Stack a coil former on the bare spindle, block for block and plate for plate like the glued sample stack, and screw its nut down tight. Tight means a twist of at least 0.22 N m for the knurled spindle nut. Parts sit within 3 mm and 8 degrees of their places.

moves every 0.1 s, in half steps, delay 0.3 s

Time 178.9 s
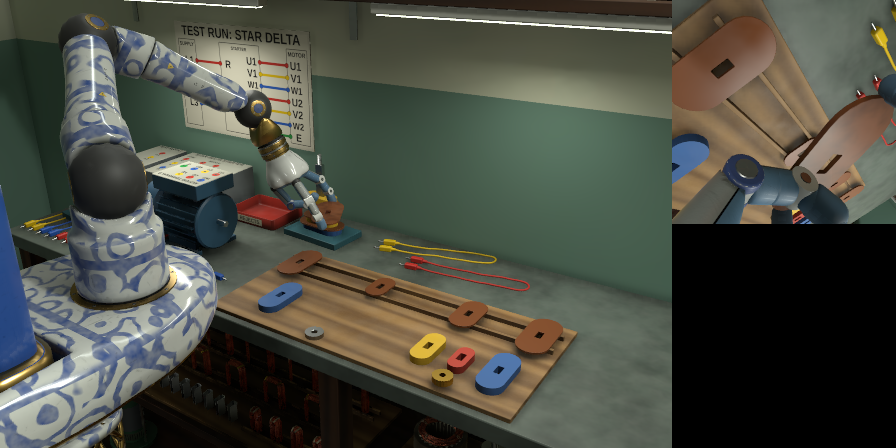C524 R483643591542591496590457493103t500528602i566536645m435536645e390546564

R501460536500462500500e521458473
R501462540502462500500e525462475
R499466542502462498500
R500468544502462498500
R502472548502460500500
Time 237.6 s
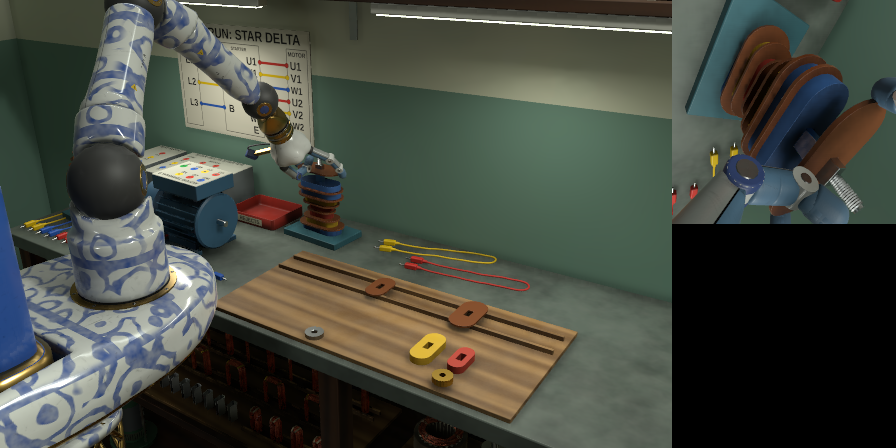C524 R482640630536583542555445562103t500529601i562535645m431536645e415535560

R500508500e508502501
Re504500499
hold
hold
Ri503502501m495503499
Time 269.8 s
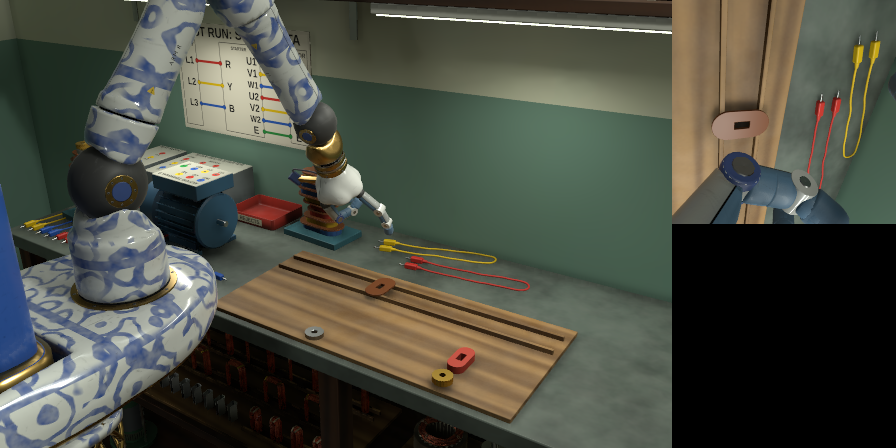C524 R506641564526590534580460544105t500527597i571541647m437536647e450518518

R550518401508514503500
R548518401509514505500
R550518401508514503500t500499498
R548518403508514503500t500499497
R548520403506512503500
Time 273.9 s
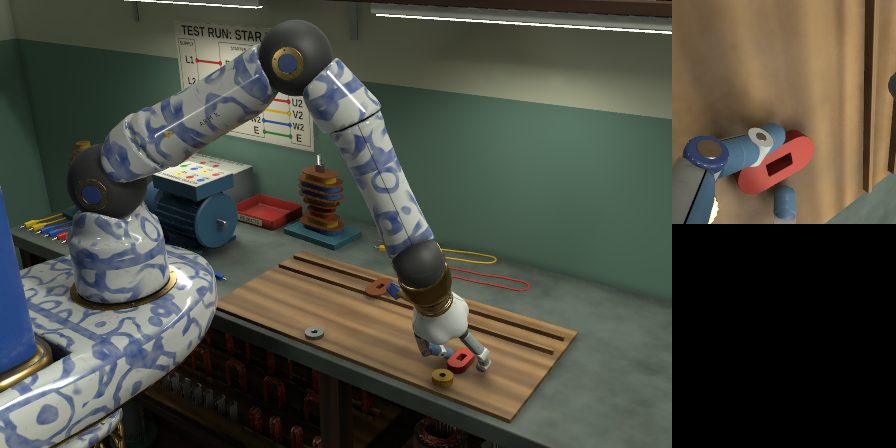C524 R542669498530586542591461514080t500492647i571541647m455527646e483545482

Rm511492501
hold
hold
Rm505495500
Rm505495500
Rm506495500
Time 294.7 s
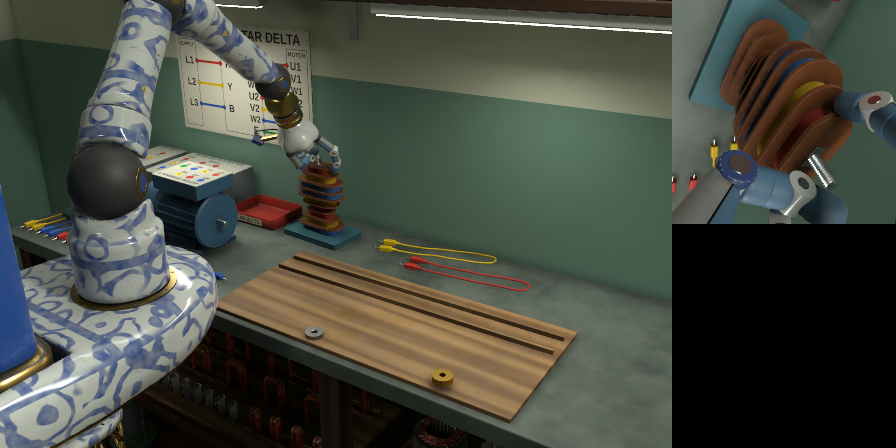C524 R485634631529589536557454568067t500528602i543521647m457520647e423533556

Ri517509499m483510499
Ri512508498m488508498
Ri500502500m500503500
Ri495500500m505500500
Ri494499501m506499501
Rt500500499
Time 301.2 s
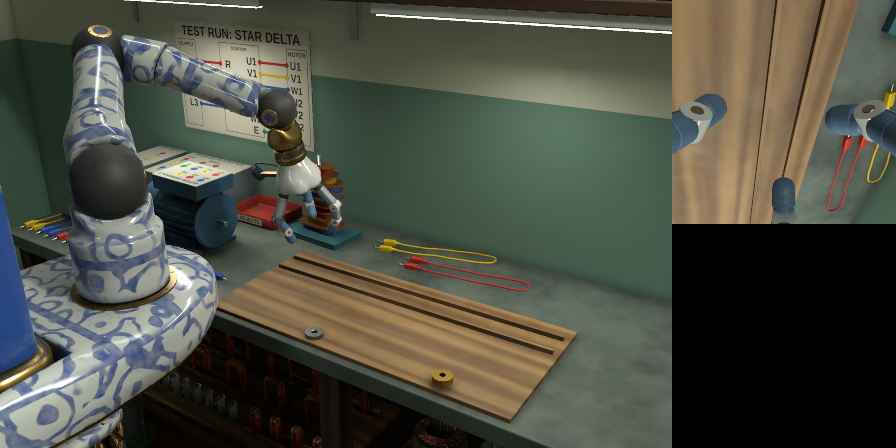C524 R484643569521597513584475548069t500450646i532518640m465520642e393556570

R501532393492526517500t500512489i498499500m502499499e580512510
R500536391492528517500t500510495i497498499m504498498e590516507
R501538399494524515500t500508500i488493494m512493494e593520502
R501538411496518513500t500496503i500499500m501500500e589524499
R499540432497512508500t500498497i502501501m497502501e572528499
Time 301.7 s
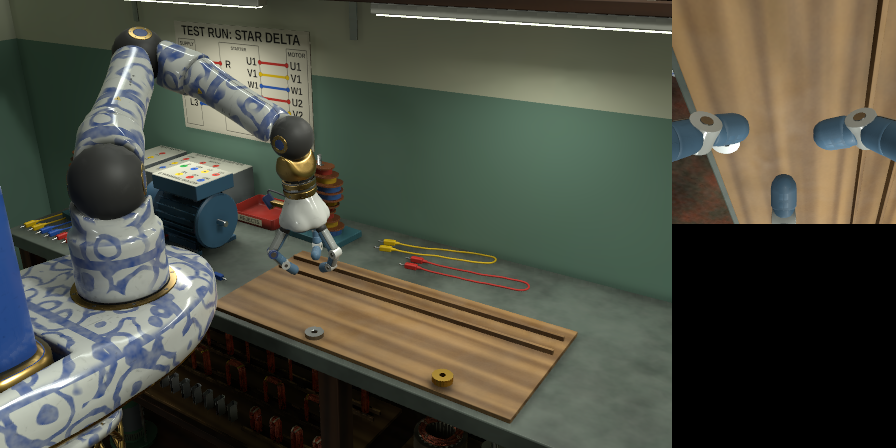C524 R484653537507600502597493524042t500470634i524514633m475514633e415558573

R498542454499508504500t500499497i506503503e554530499
R499538474t500503497m497502501
R501530490t500505498i492496496m508495496
R502518498t500499499i500501500m499500500
Rt500499500m498501501
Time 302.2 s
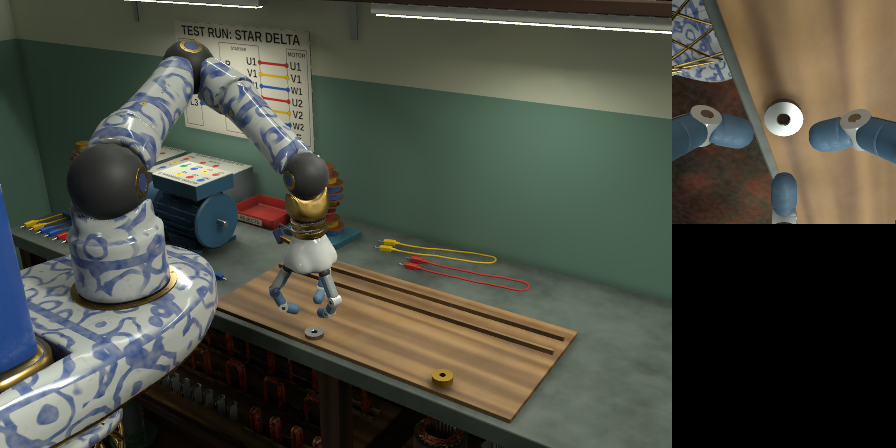C524 R484664521500600500599500514041t500471633i524513632m476514632e433565573

Rt500499500
hold
Rt500501500
R498504502i501500500
R499512504
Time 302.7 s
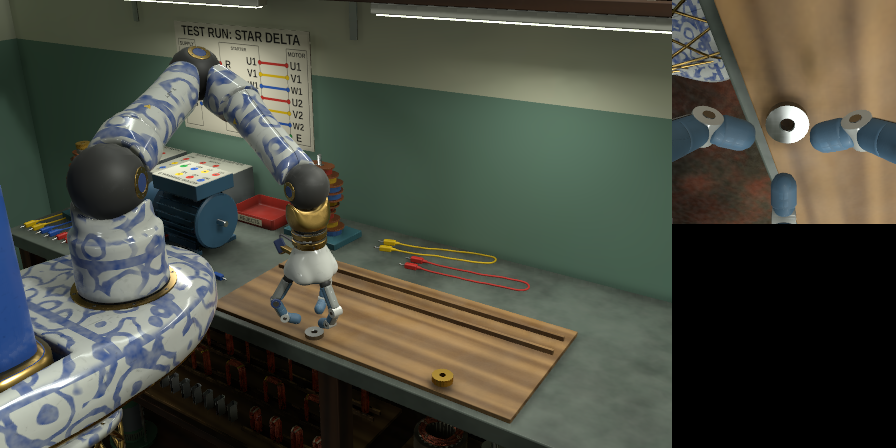C524 R484666520500600500599500514040t500472632i523514632m476514632e434567573

R501520506
R501528504
R500530502
R500524500
R500514500
hold
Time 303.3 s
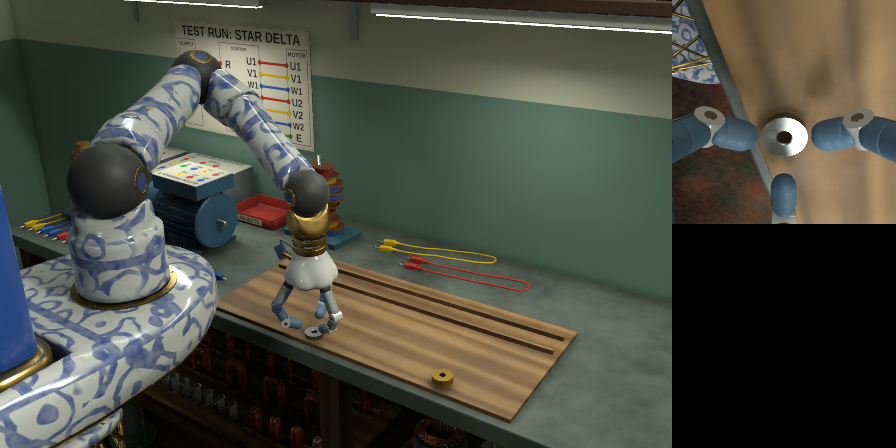C524 R484671521500600500599500514040t500472632i524514632m476514632e435570574

hold
hold
Rt500505500i496498500m504498500
hold
Ri496498500m504498500
Rt500503500i496497500m504498500
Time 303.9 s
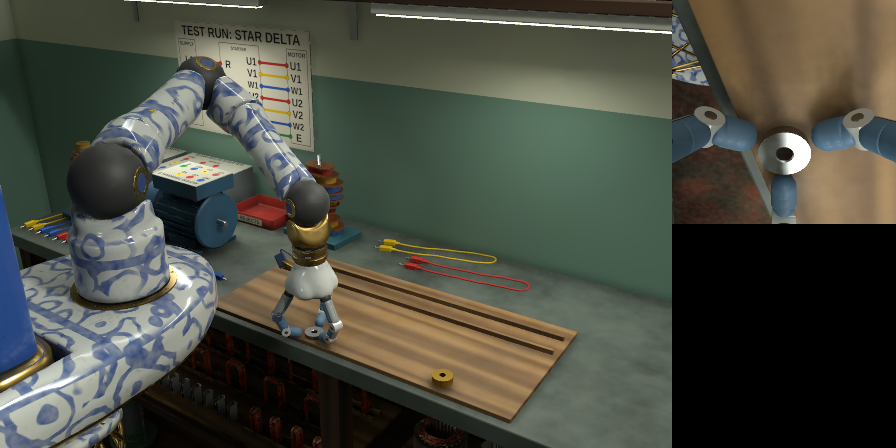C524 R484674521500600500599500514040t500472632i524514632m476514632e436571574

Ri496497500m502499500
Rt500498500i499499500
Rt500500499i497498498m504498498
Rt500501498i496498497m505497497
Rt500504498i495497497m506497497
Rm505497498
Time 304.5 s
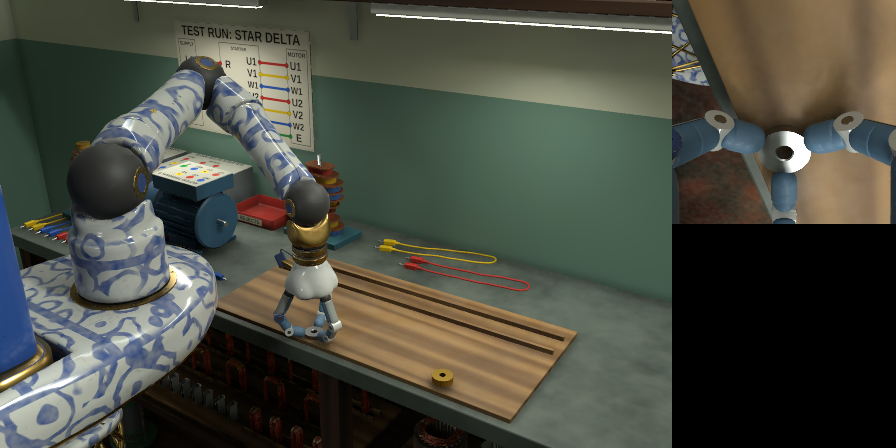C524 R484674521500600500599500514031t500477633i520511633m479512633e436571574

Rt500503499
hold
R500502500
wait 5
R500492500e496502501
R500482502
R503470512
R507460527500502500500
R514456551500504500500e460470501
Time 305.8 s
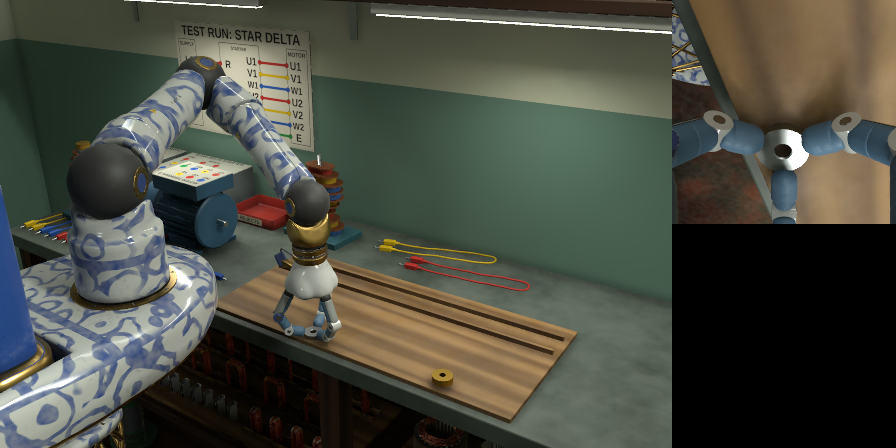C524 R484673521500600500599500514028t500477632i518510632m481511632e435571574

R517460570500504500500e454476502
R518466582e454484504
R521468586500502500500e460490503
R520472580e470494502
R519476570e480496501
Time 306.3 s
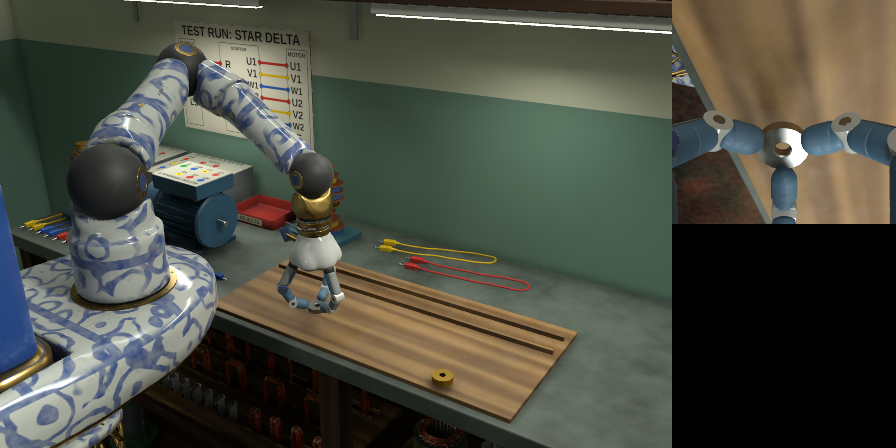C524 R487663534500600500599500511028t500477632i518510632m481511632e424564574

R515482555e488496500
R511486543e492500501
R508490529i497498499
R504492520
R501496510
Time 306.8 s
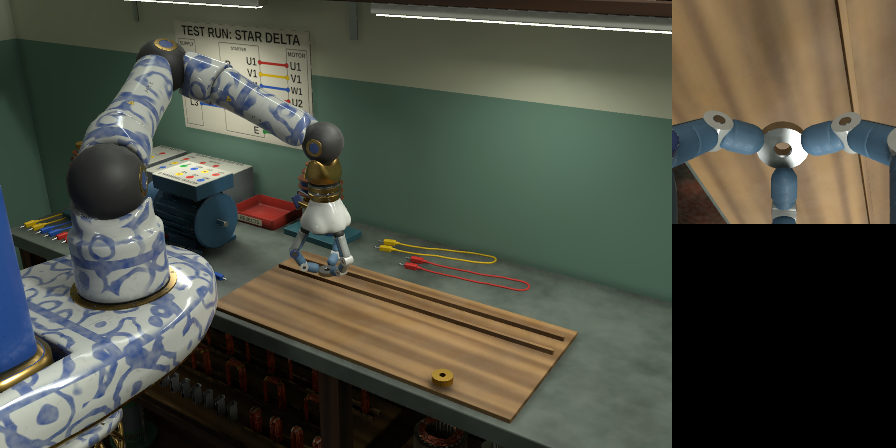C524 R491656552500600499599500511028t500477632i519510632m482511632e419563575

hold
hold
hold
B500503500
B500512500
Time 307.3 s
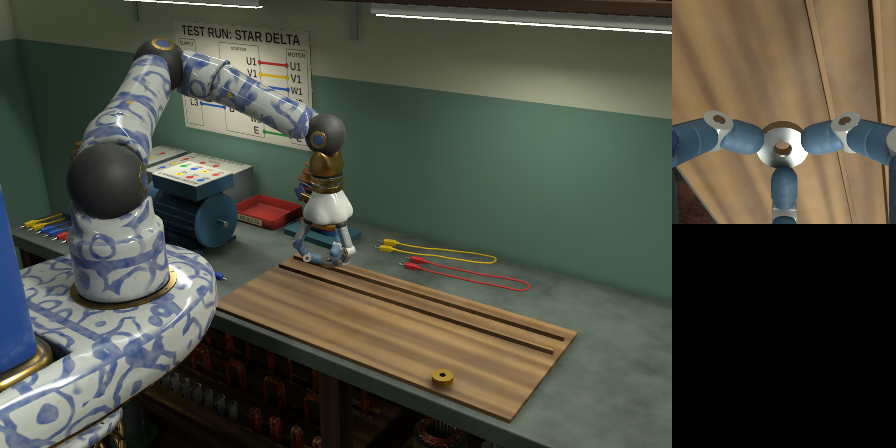C524 R492655556500600500599500511028t500477632i519510632m482511632e418563575

B500524500
R498498502500500500500 B500534500
B500538500
R500500500 B500536500
B500530499
B500519499
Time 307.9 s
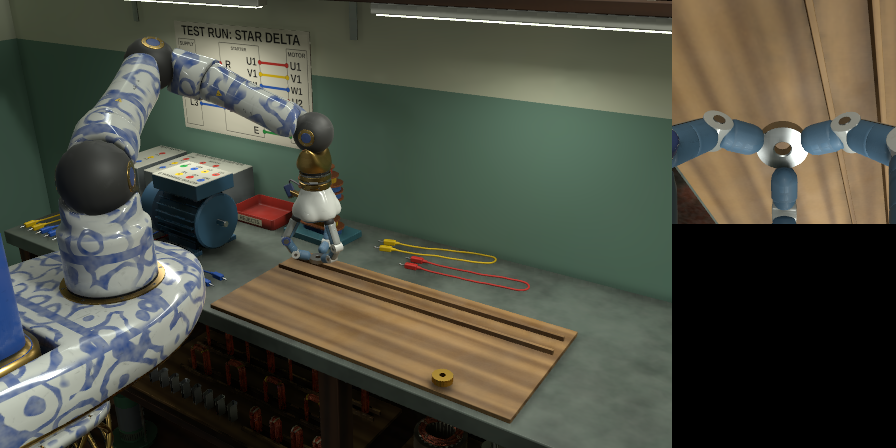C524 R483655563500600500599500511028t500477632i519510632m482511632e408563583

hold
Rm503497497
hold
hold
hold
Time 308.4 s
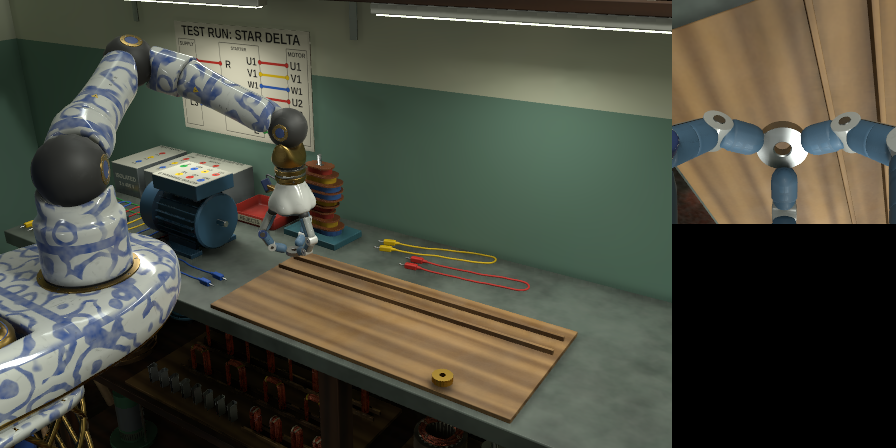C524 R475655569500600500599500511028t500477632i519510632m482511632e401563588

hold
R500490500
R500478502
R501464508
R504452520
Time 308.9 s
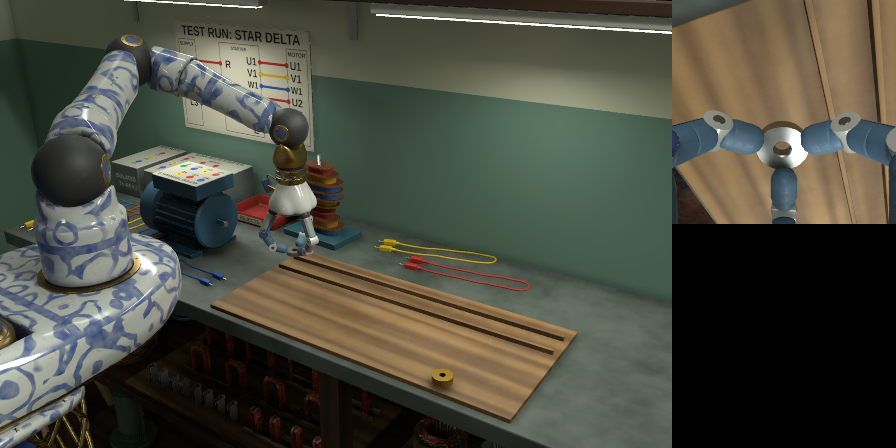C524 R475655569500600500599500511028t500477632i519510632m481511632e402563588

R511446541500502500500e489486495
R516444562500504500500e492496499
R520448580e498500500
R521454588500504500500e508500499
R524458592e516504500
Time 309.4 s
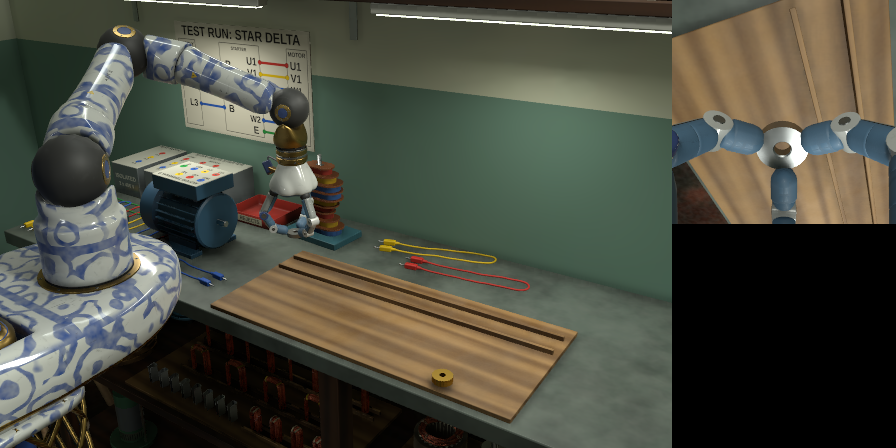C524 R477644575500600500600500510028t500477632i518510632m481511632e399558587

R524460592502504500500t500504498m502497499e524508501
R524464594e531510502
R524466596502502500500e538512501
R524466594e546512498
R524468592e554514495
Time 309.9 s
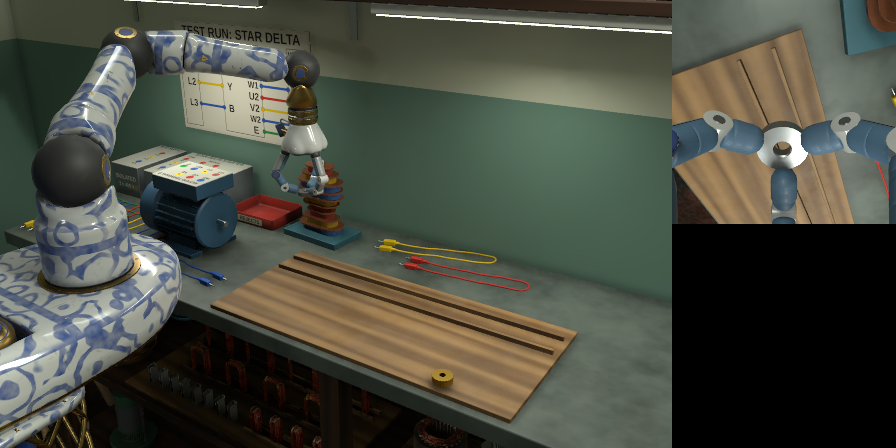C524 R482632599500600499600500506028t500477632i518510632m481510632e403560587

R522472582e556514493
R519474572e559514491
R515480557
R514484545
R510488531
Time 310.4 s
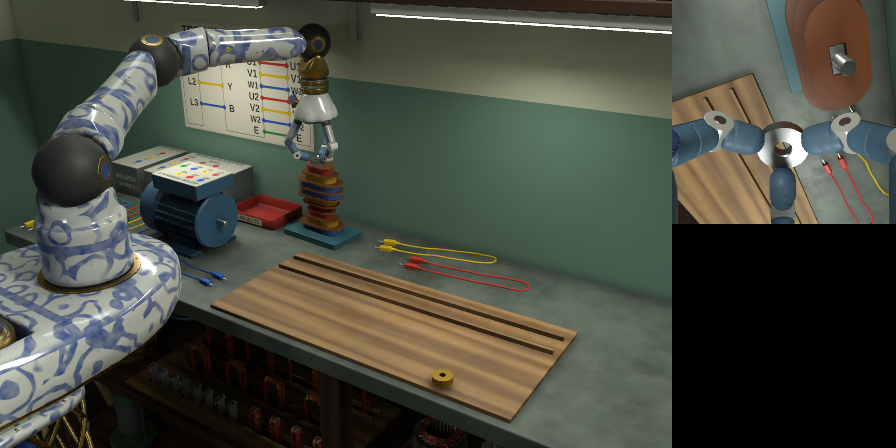C524 R488623623500600498600500505028t500477632i518511632m481510632e417564585

R506492519i497497498m504498498
R503496510
R501498504
hold
hold
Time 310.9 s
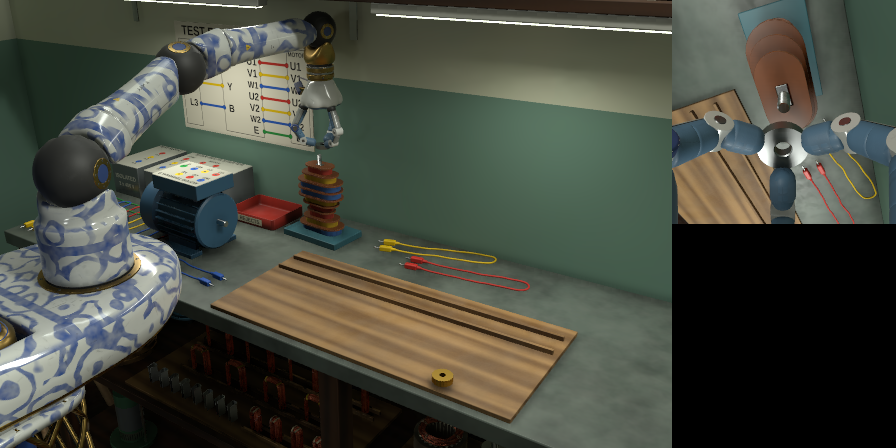C524 R490620632500600499600500506028t500477632i518510632m481510632e426566583

R491504509501500496500
R484510518503500490500
R484514516
R495514505
R502514500
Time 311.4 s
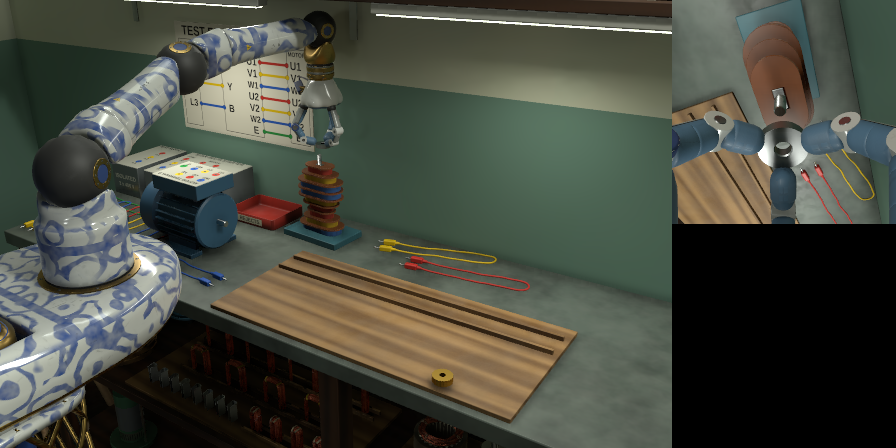C524 R490620633501600500600499506028t500477632i519510633m481510632e425566584

R500514500
R498514500
R500516498
R502518498
R500520500
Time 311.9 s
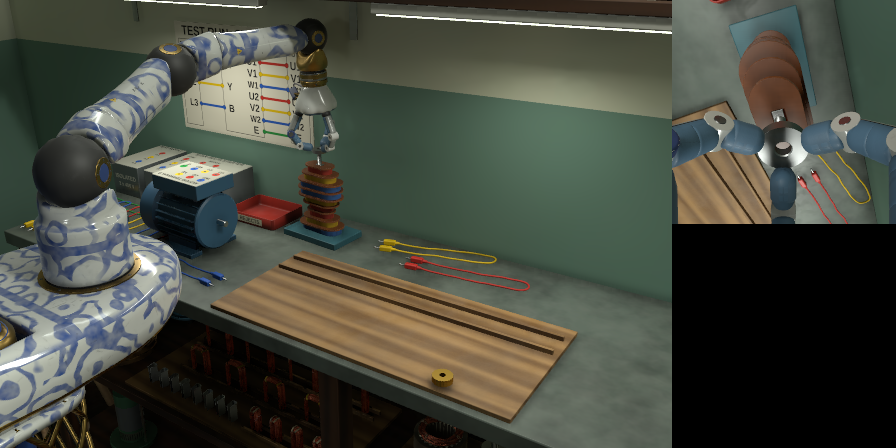C524 R488625635505600501600495506028t500477632i519510633m481510632e420567586

R498520500
R500518500
R500512500
R500508500
hold
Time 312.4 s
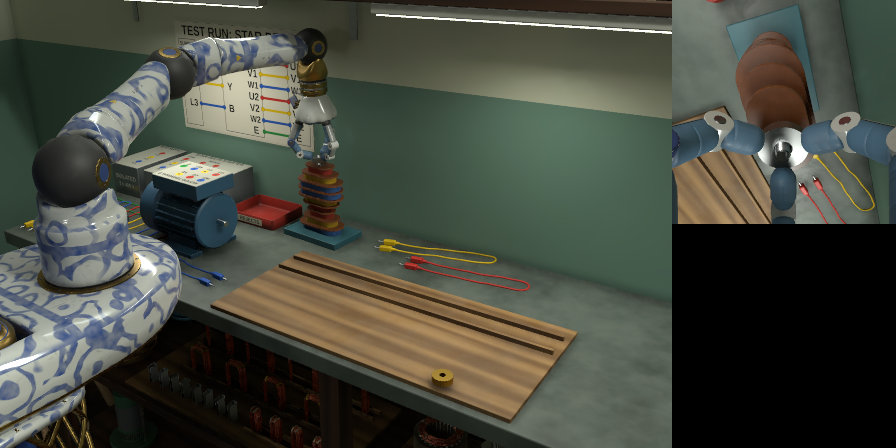C524 R488630635505600501600495506028t500477632i519510633m481510632e419569586

hold
Rt500501499i498498499m502499499
Rt500500501i499500500m500499500
Rt500499500i501501500m499500500
Rt500498500i502501500m498501500
Rt500497500i503502500m497502500
Rt500496500i503502500m497502500
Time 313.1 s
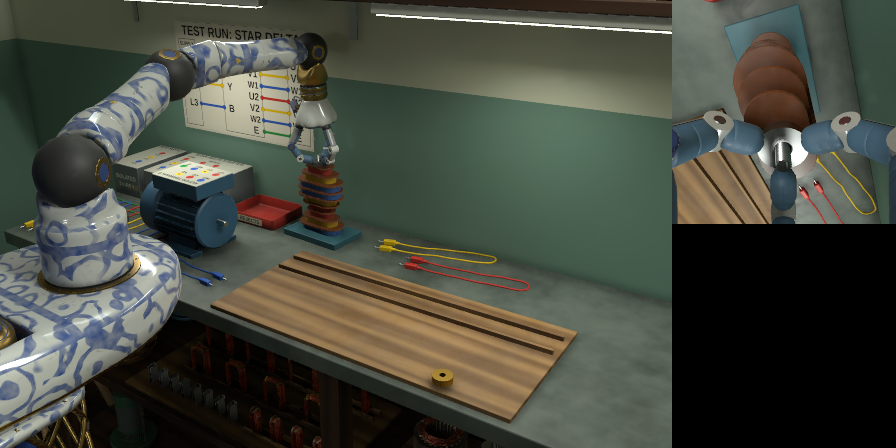C524 R488631635505600501600495506028t500477632i519510633m481510632e419570587

R500500500i504502500m496502500
Rt500498500i503502500m497502500
hold
hold
hold
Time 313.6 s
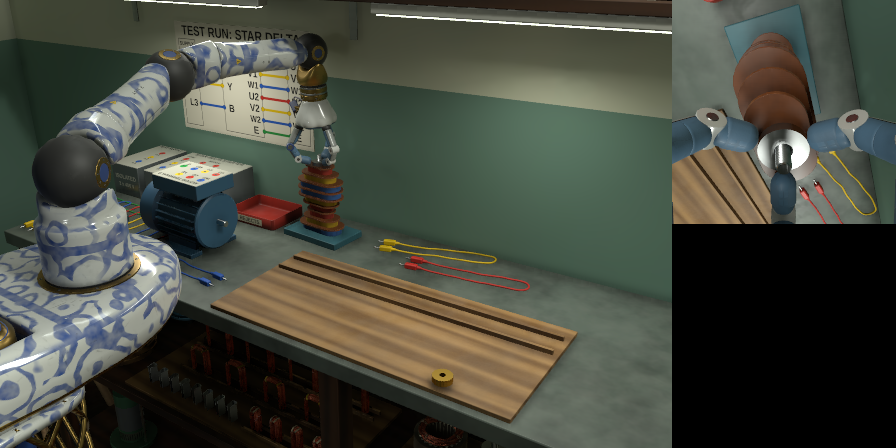C524 R488632635505600501600495506038t500473632i523513633m477513632e419570587

hold
R500490500
R500478498e500498500
R504462487
R509454473
R517464443
R524482416
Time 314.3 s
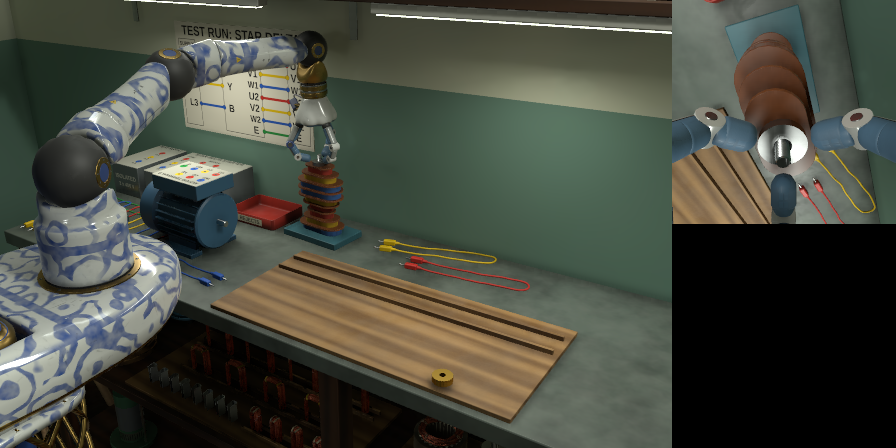C524 R488629635505600501600495506040t500472632i524514633m476514632e419569586

R530500399498500500500e484478498
R531512395498498500500e492488499
R531518397e502492498
R531522397498498502500
R531524395
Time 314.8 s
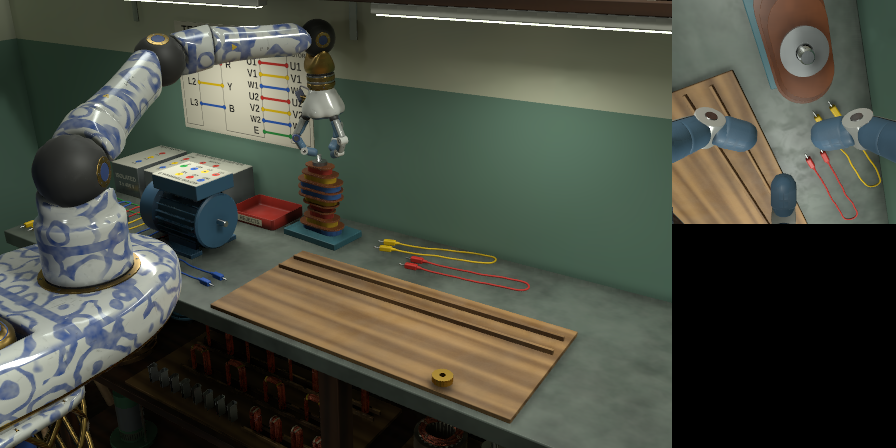C524 R494623615505600501600495506040t500472632i524514633m476514632e415561585

R533526395
R531526397498498500500e529500490
R530524399e533508492
R531526397498498500500
R531526397
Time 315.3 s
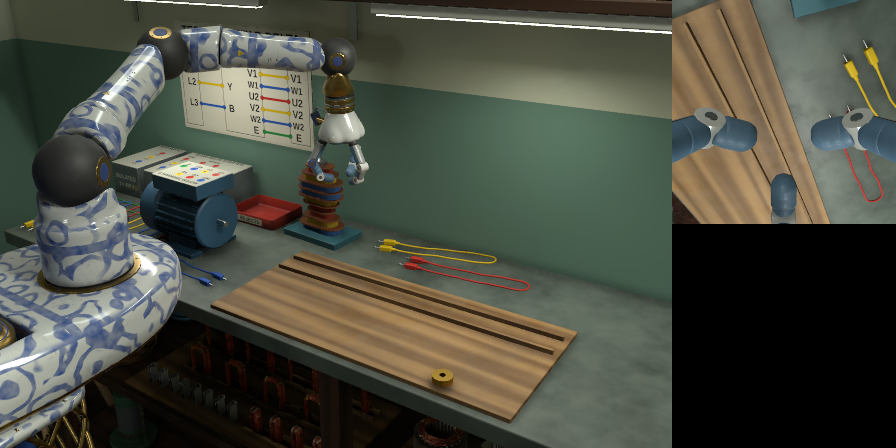C524 R503629588503600502600497508040t500472632i524514633m476514632e420559583

R532526399498498502500
R530526399e552508477
R530526399498498500500e553512475
R532526399e557512471
R532524399e560510464
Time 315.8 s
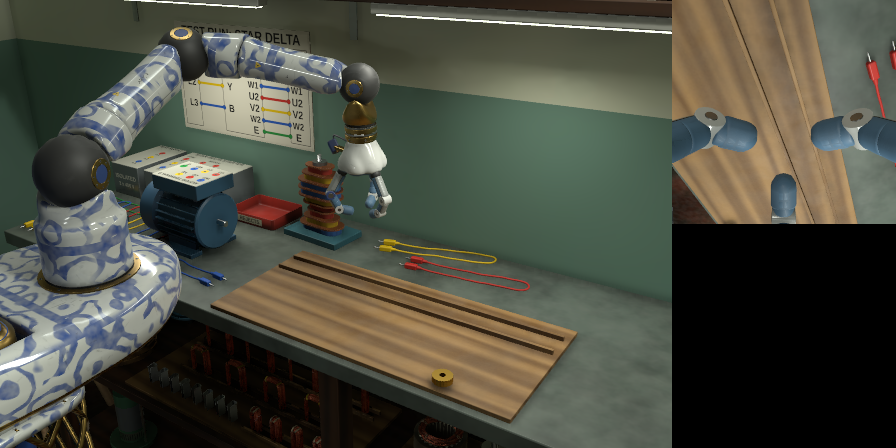C524 R511636561502600501600498510040t500472632i524514633m476514632e433560577

R531526397500498500500e561514460
R530526399
R529526398498498500500
R532526399498498500500
R531526397e561526442
